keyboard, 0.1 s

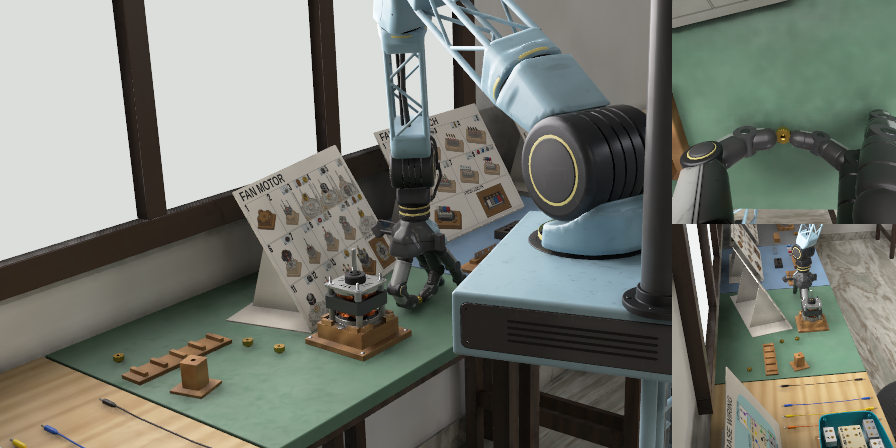R 125 718 1840, 1 100 2, 66 -2 75, 14, tips 0 -21 157, 30 113 167, 0 17 159, -30 111 167. Base. Camera 1524, -2 29 96, 100 6 0

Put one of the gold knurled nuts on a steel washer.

> r1 x14
